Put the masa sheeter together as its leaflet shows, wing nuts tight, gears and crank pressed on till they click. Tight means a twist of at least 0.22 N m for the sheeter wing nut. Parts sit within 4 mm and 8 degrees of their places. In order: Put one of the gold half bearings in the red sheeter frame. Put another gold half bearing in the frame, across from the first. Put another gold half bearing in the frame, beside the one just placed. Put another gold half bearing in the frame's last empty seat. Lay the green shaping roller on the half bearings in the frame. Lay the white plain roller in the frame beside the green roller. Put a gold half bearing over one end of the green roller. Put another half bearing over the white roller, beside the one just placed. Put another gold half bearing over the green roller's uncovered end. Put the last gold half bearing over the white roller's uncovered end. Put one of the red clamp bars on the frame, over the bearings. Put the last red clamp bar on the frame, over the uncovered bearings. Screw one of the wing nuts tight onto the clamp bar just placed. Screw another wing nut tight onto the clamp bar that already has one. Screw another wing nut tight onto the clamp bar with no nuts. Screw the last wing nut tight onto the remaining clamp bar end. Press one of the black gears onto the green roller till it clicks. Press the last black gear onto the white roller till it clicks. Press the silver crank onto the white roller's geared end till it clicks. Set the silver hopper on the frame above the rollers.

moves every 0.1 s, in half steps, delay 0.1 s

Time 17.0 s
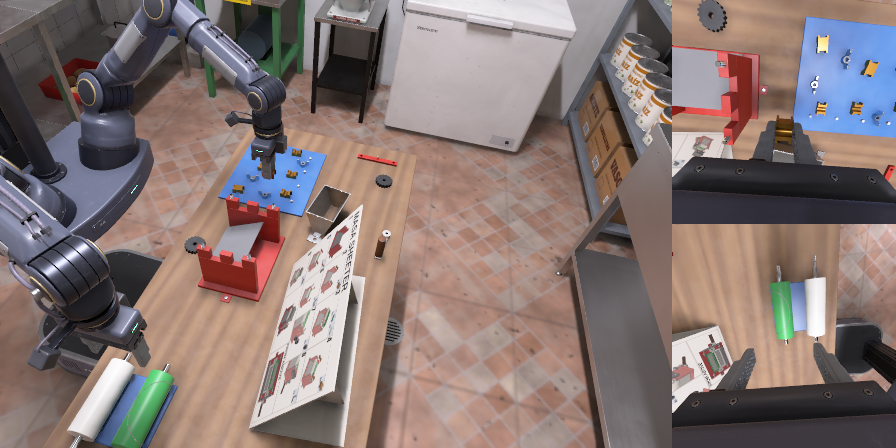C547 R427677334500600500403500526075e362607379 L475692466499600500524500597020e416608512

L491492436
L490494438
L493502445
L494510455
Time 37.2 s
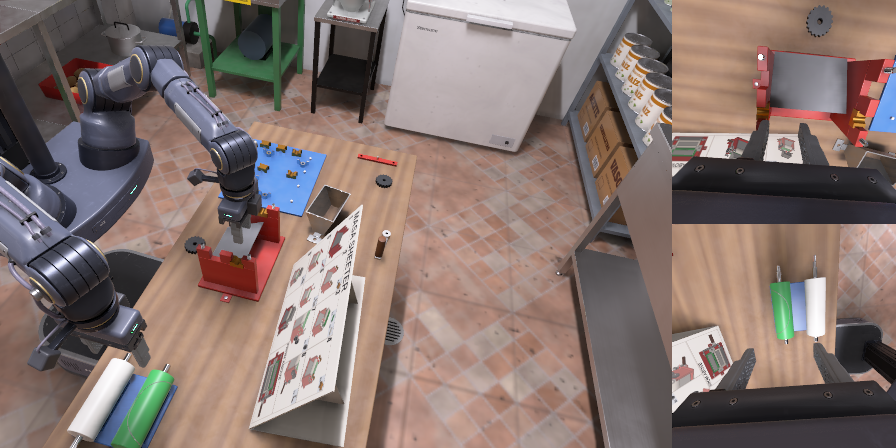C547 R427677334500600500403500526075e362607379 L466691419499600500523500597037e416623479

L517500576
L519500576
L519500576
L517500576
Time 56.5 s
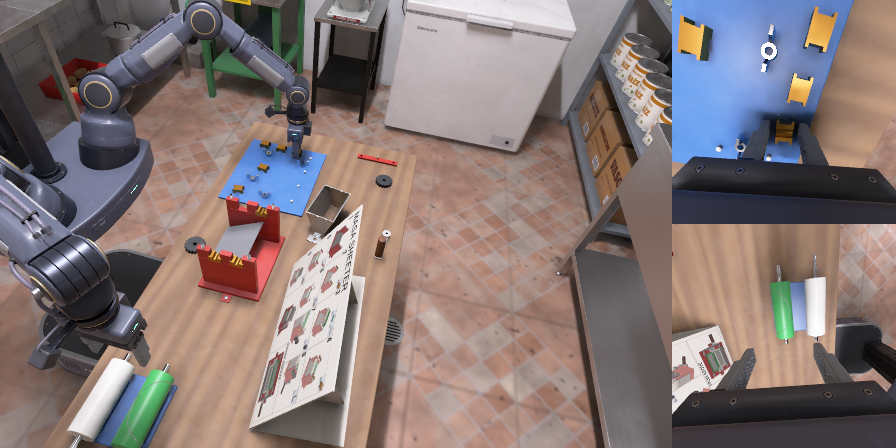C547 R427677334500600500403500526075e362607378 L490731541500600500510500599037e428624541

hold
hold
hold
hold
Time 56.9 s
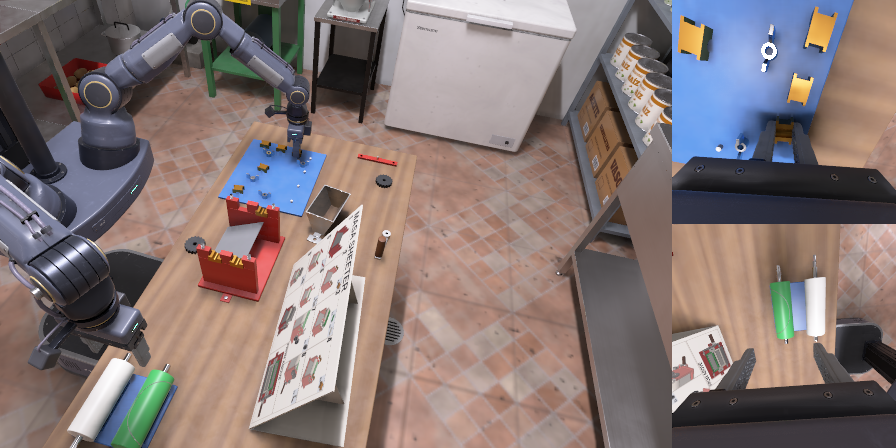C547 R427677334500600500403500526075e362607378 L490731541500600500510500599020e428624541

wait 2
L498488501498502500500
L498472501498506500500
L498456501500512498500
L497446497500516498500
L495442486500516500500
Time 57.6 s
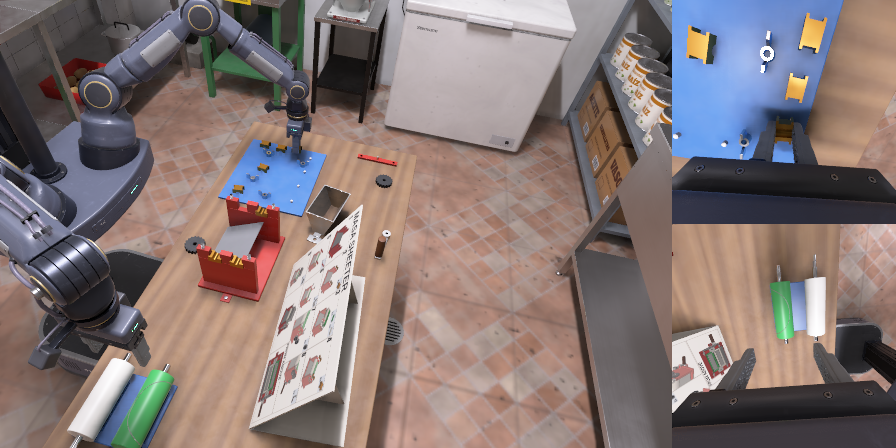C547 R427677335500600500403500526075e362607378 L490725542501600500516500599020e425620542

L492444475500512500500
L483454459500508500500
L478464447
L475470441
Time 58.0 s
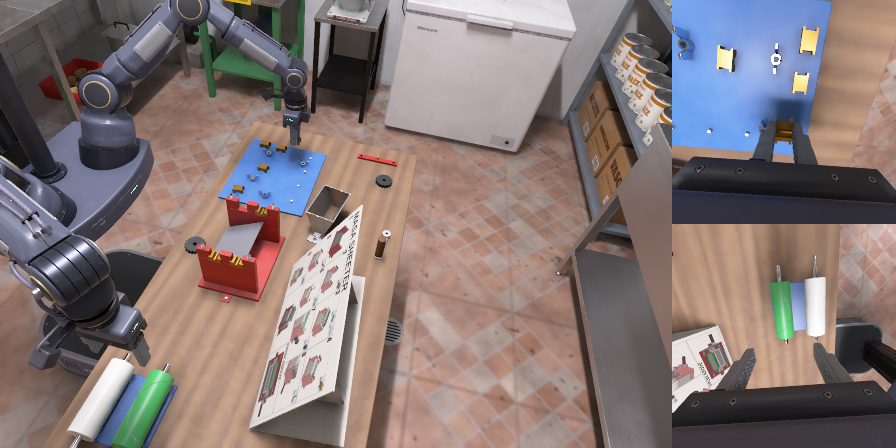C547 R427677335500600500403500526075e362607378 L488714535501600500524500597020e420613539

L476470439
L474470436
L475472434
L473472434
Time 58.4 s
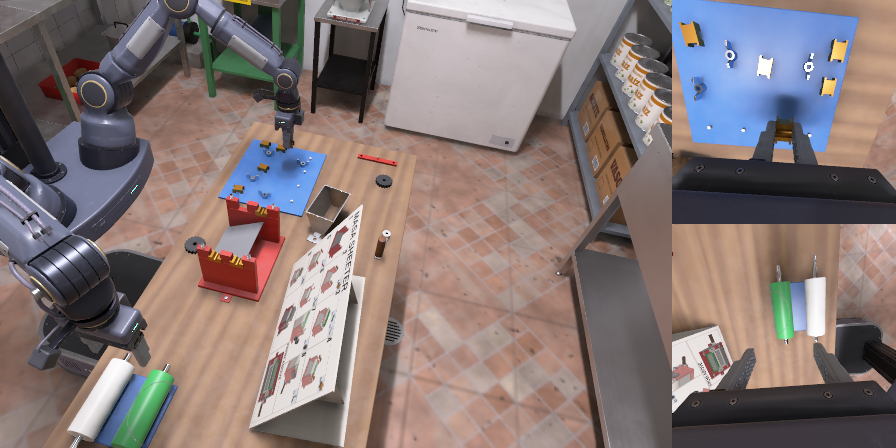C547 R427677334500600500403500526075e362607378 L483708521501600500524500597020e416608534

L474472436
L476472437
L476474439
L476474439
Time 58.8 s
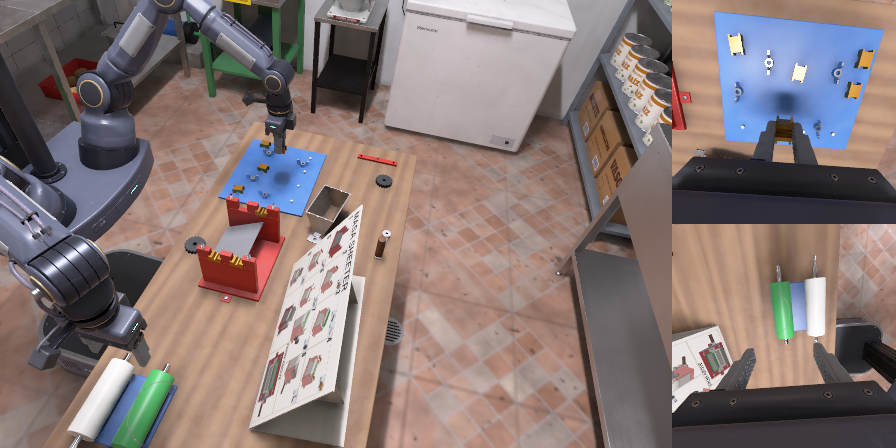C547 R427677334500600500403500526075e362607378 L478703507501600500524500597020e413604529

L476472439
L475472434e492494482
L476472437
L476470437
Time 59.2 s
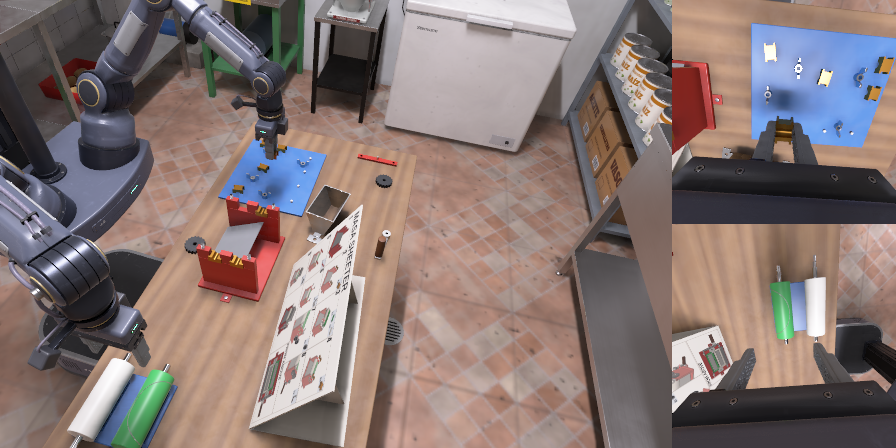C547 R427677334500600500403500526075e362607378 L473697493500600500524500597020e410602525

L476472439
L478476439
L477478435
L476484437
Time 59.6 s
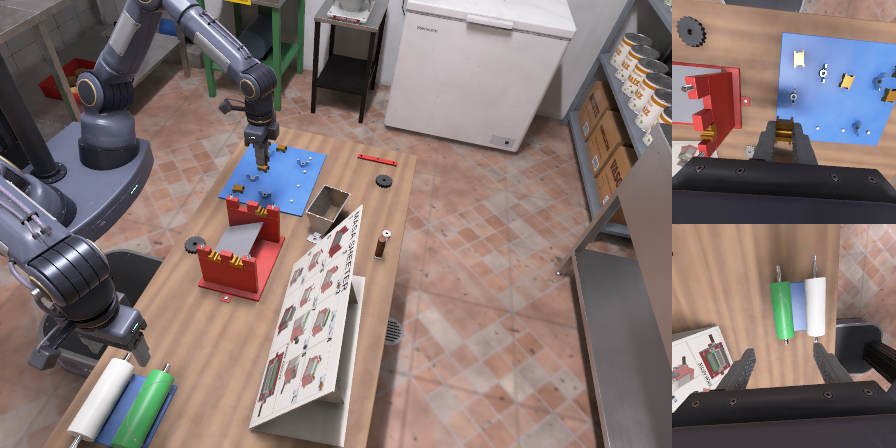C547 R427677334500600500403500526075e362607378 L469691479501600500524500597020e409601519

L475488434
L475494432
L477498433
L479508435
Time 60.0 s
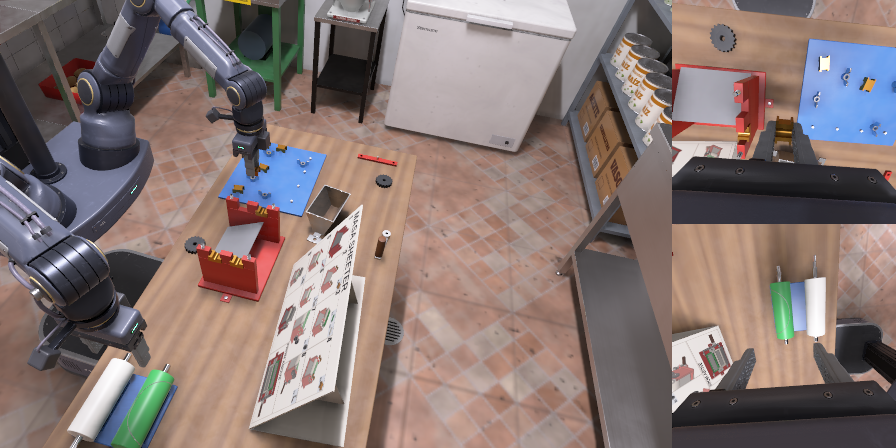C547 R427677334500600500403500526075e362607378 L464690464500600500524500597020e409602512

L482514444
L487522460
L490528473
L494526484
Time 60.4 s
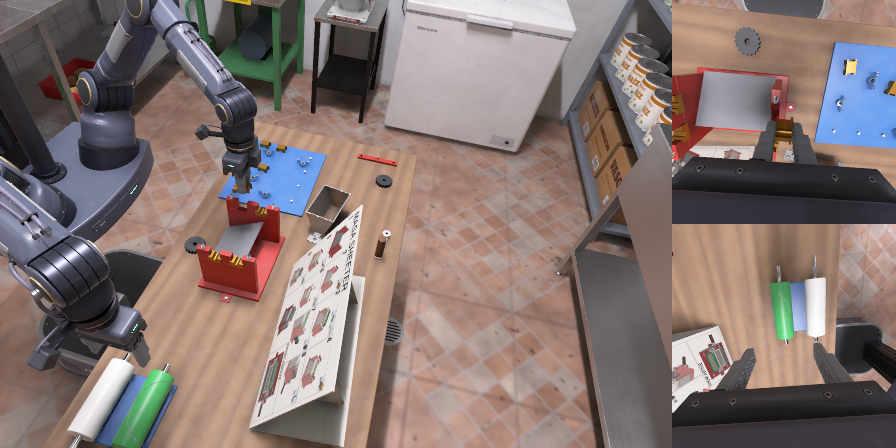C547 R427677334500600500403500526075e362607378 L461694453500600500524500597020e410604505

L494520490
L497510497
hold
hold
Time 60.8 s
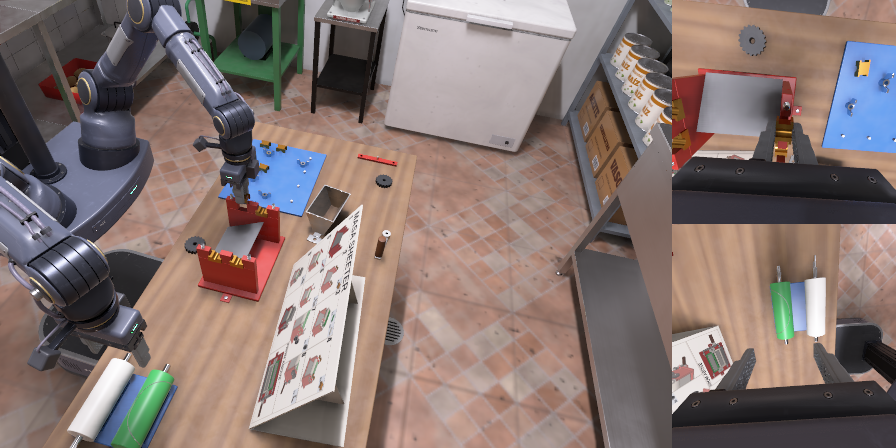C547 R427677334500600500403500526075e362607379 L460697451500600500524500597020e411605503

hold
L500498502
hold
L497500503
hold
L497500503
L498504501
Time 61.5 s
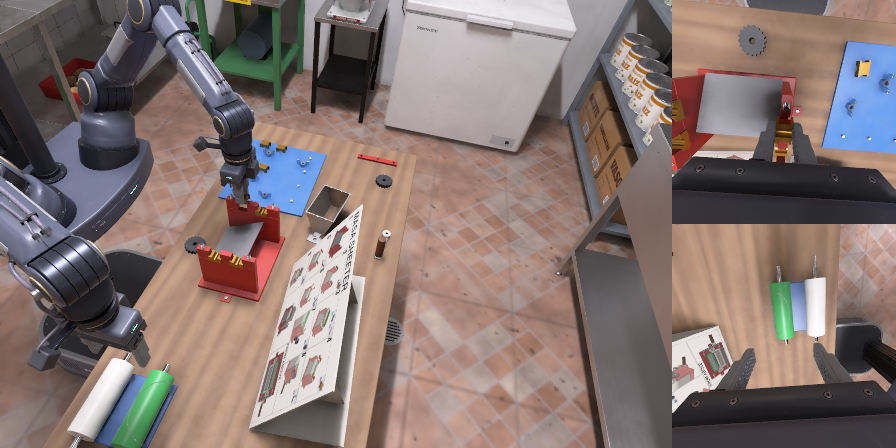C547 R427677334500600500403500526075e362607378 L460698451500600500524500597020e411605503

L500506502
L500508502
L498508501
L498510501500500500500
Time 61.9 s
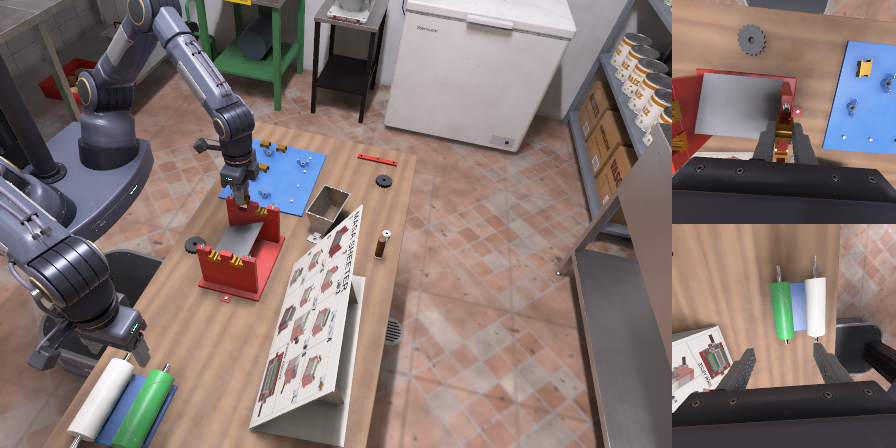C547 R427677334500600500403500526075e362607378 L460699451500600500524500597020e412606503

L497510503
L497508503
L500508502
L500508502
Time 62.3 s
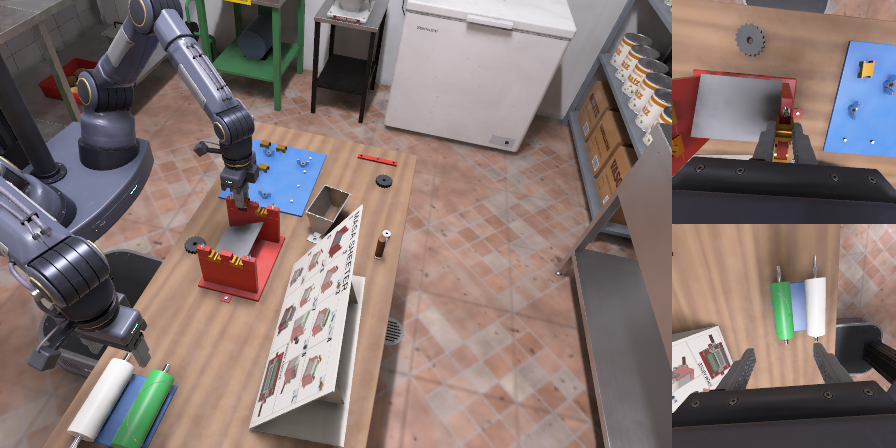C547 R427677334500600500403500526075e362607378 L460701451500600500524500597020e412607502

L500508502
L498508501
L498508501
L500508502
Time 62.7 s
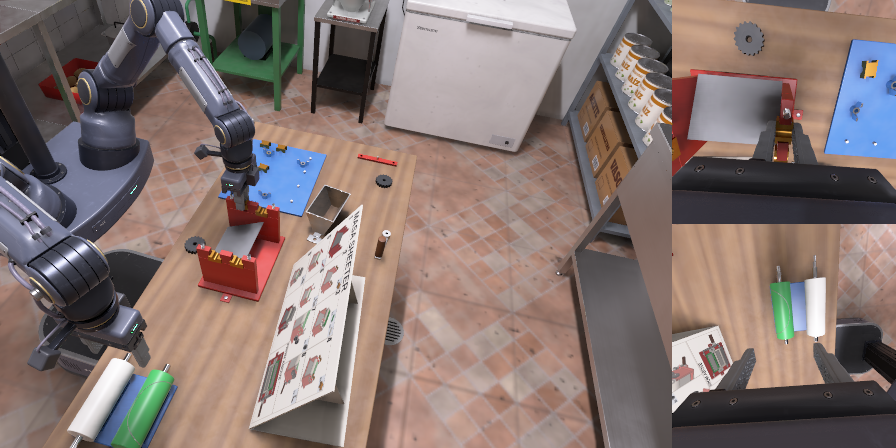C547 R427677334500600500403500526075e362607379 L460704451500600500524500597020e413607502

L500508502
L500508502
L498508501
L498506501
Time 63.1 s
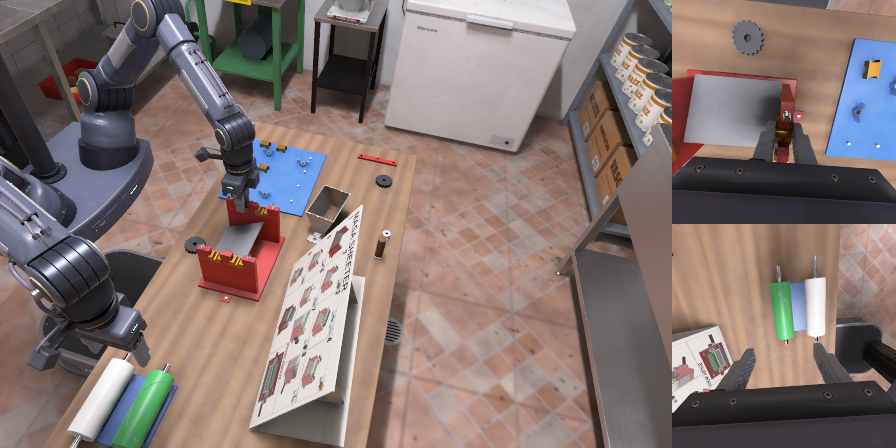C547 R427677334500600500403500526075e362607379 L460706451500600500524500597020e413608501

hold
L498502501
hold
hold
L500498502
hold
hold
hold
L498498501500500500524
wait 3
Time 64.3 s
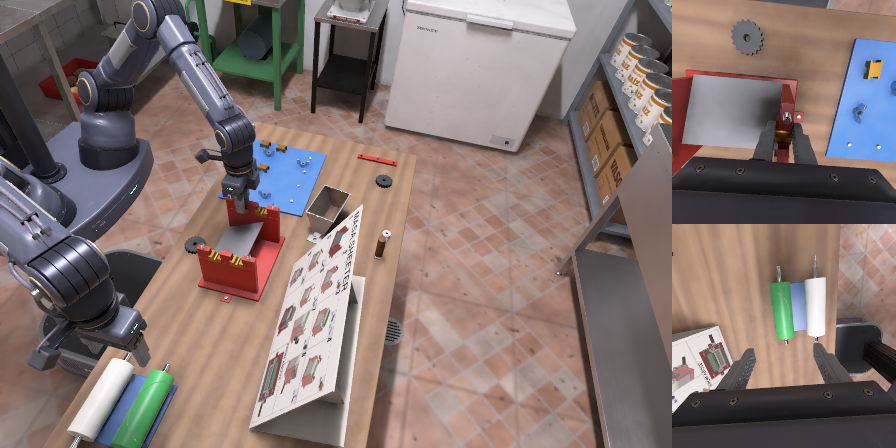C547 R427677334500600500403500526075e362607378 L460706451500600500524500597020e414608501

hold
hold
hold
hold
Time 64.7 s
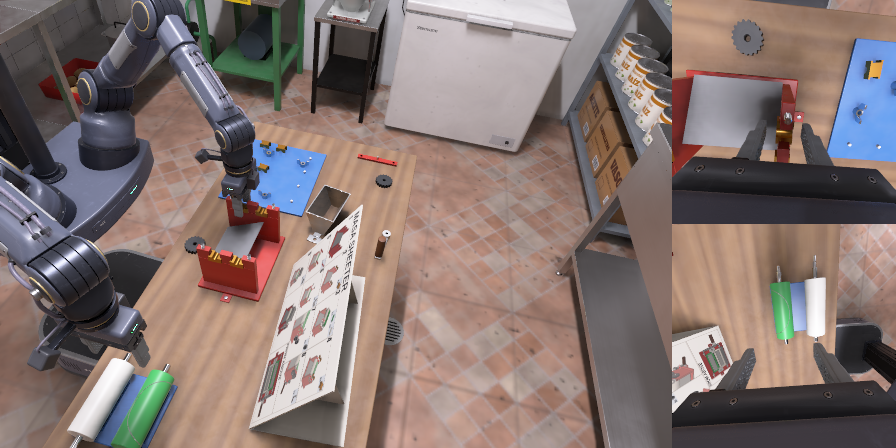C547 R427677334500600500403500526075e362607378 L460706451500600500524500597044e414608501

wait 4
L499500504
hold
L499500504
hold
hold
R498504501500500500495 L497488503
R498510500 L497476503
R498518500 L500462502
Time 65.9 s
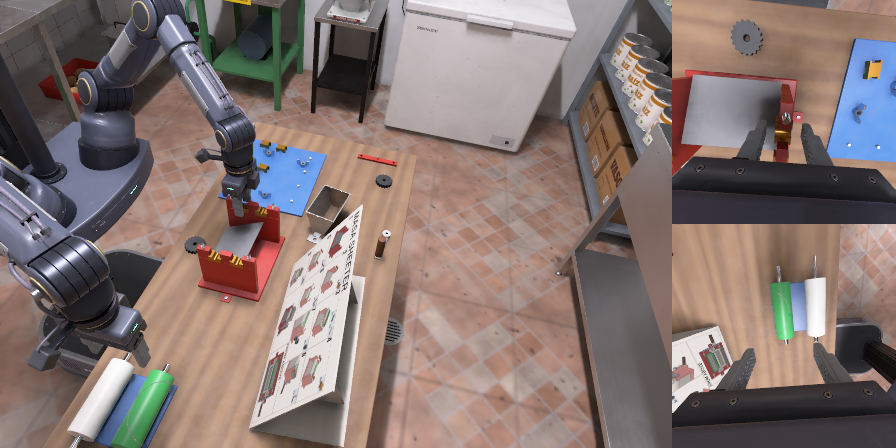C547 R427678334500600500403500526075e363607378 L460705451500600500524500597044e413607502

R496526499500500500505 L499452504
R497530497 L498448508500502500500
R499532496 L497454514500506500500
R499534496 L496468524500518500500
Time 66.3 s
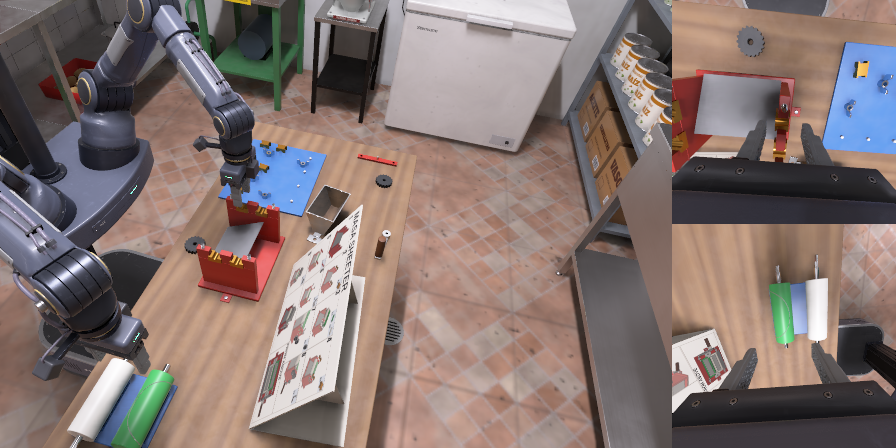C547 R427684333500600500403500526070e364609377 L460695452500600500525500597044e410604505

R497534495 L494484534500528500500
R497534495 L492494541500532500500
R497532497500498500500 L492498543500534500500
R497534497 L494500544500534500500
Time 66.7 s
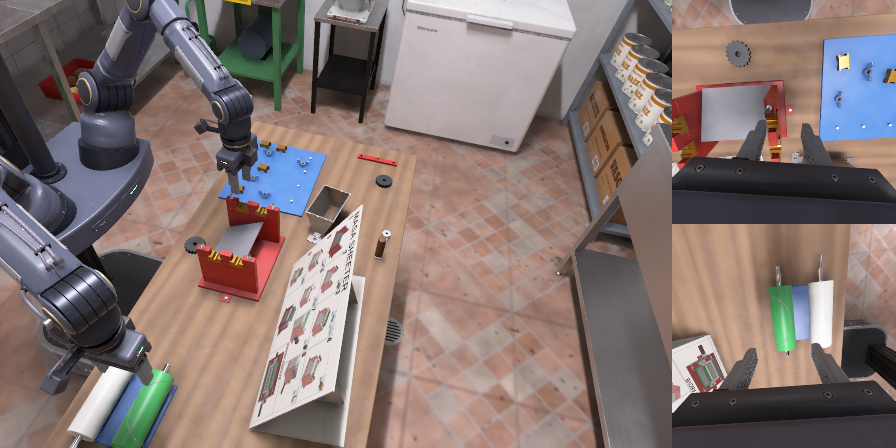C547 R427692332500600500403500525070e365611375 L458692459500600500545500590044e408601512

R497534495 L492500541500534500500
R497534495 L492500543500534500500
R497534495 L491500545500534500500
R497534495 L491500545500534500500
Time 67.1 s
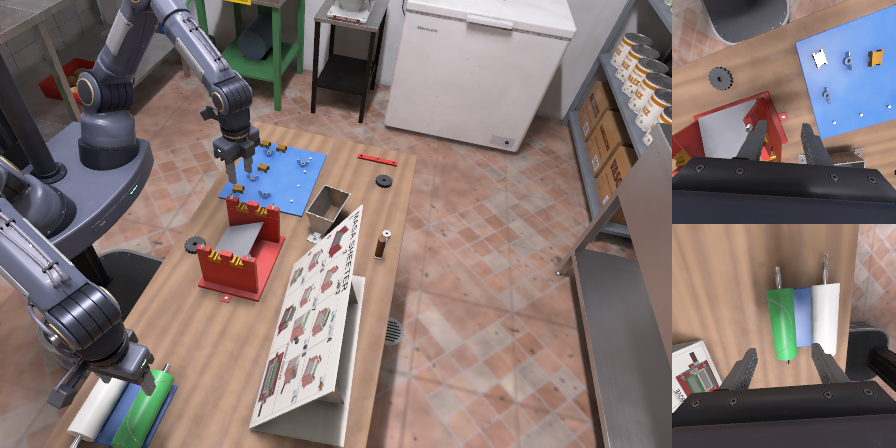C547 R426700330500600501403500525070e367614373 L457692468500600500566500575044e407600520

R497532495 L492500543500532500500
R497534497 L492504543500532500500
R498534500 L492506541500534500500
R498534500 L490514543500534500500
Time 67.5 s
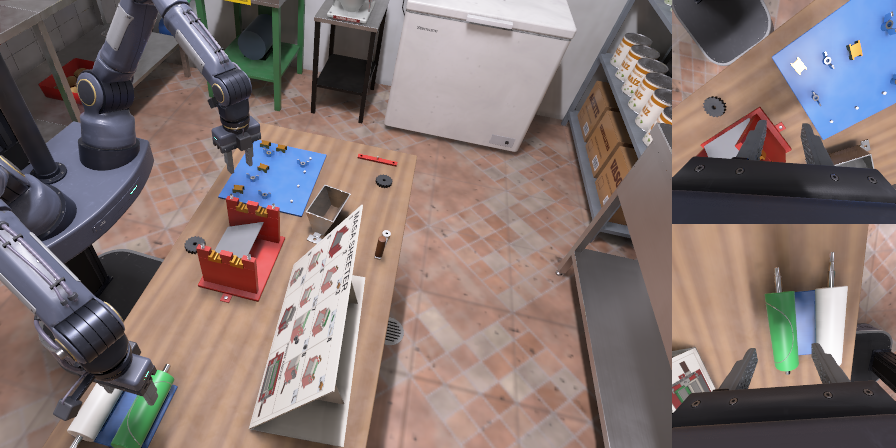C547 R426708329500600501403500525070e368617371 L455693477500600500583500556044e404598527

R498532500 L488522540500534500500
R498534501 L489532538502534500500
R498536501 L489538536500534500500
R500534502 L488540534500532500500
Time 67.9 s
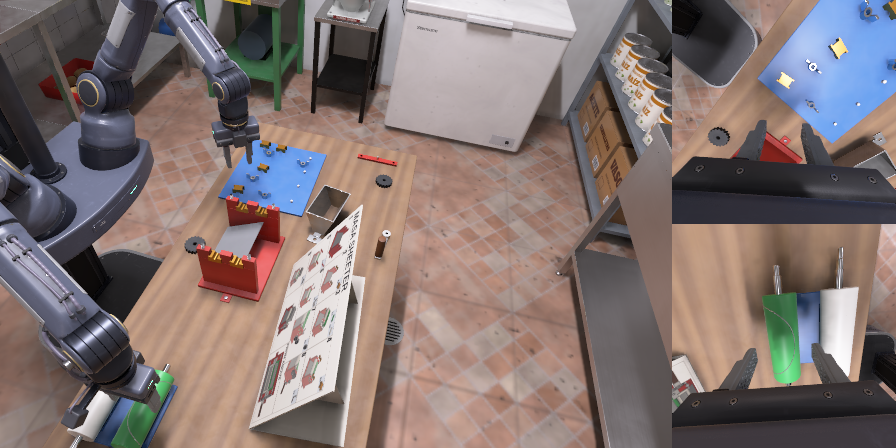C547 R426715329500600501403500525070e370620369 L453699485500600500594500533044e404599531

R500532500 L487540536500532500500
R500532500 L487542536500534500500
R500534502 L488540534500532500500
R498530501 L489534530500528500500
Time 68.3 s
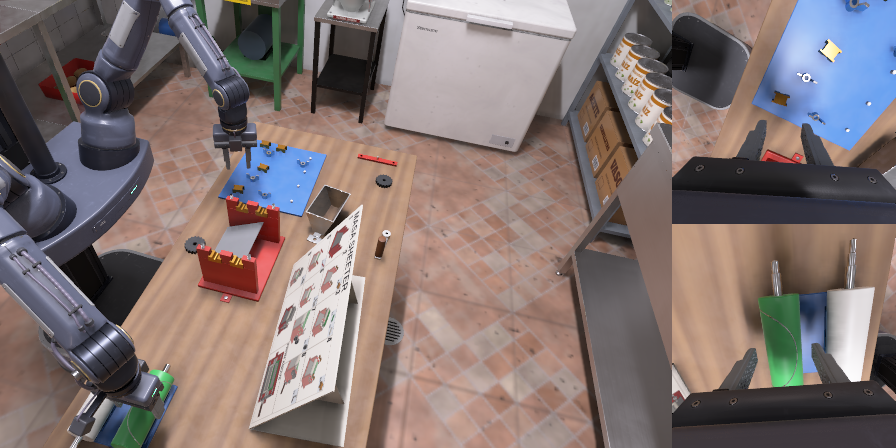C547 R426723329500600501403500525070e372624367 L451708492500600500600500509044e406600535

R498524501 L492528527500524500500
R498516501 L493520519500518498500
R498510501 L494514515500512498500
R500504500
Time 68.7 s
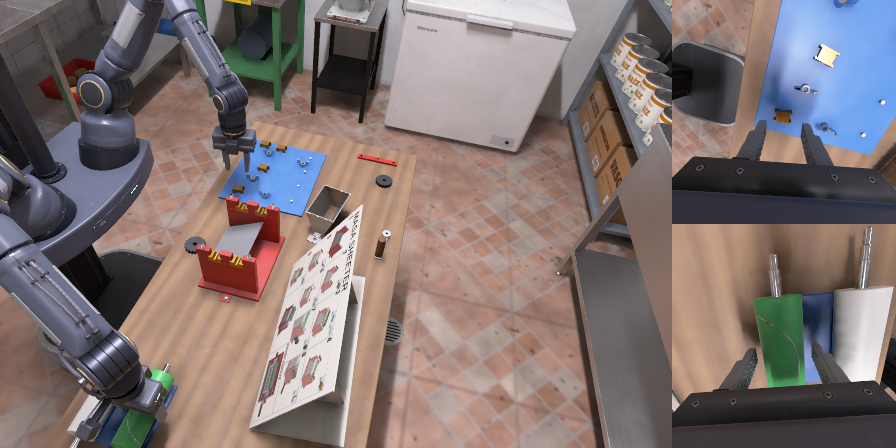C547 R426728329500600501403500525070e373626367 L449714497501600500600499492044e407601536

L499500504
R500498502 L500500502500500500500
L500500502
hold
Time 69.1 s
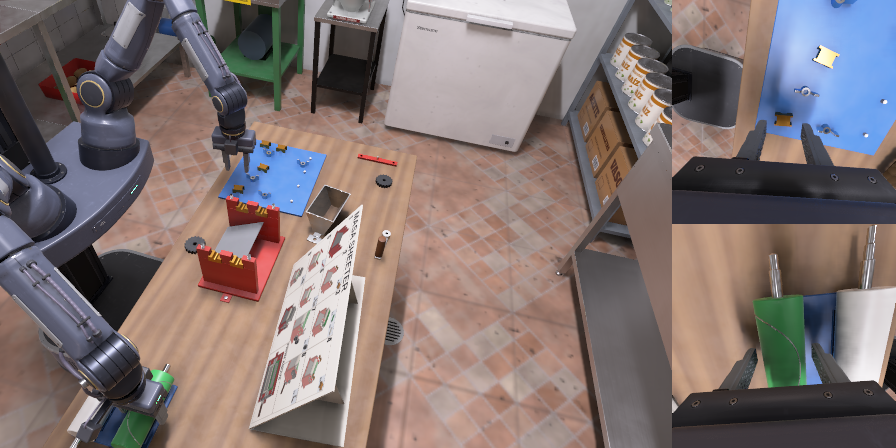C547 R426729329500600501403500525070e373626366 L449715498500600500600500491044e407602537

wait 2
R500496502
hold
R500498502
hold
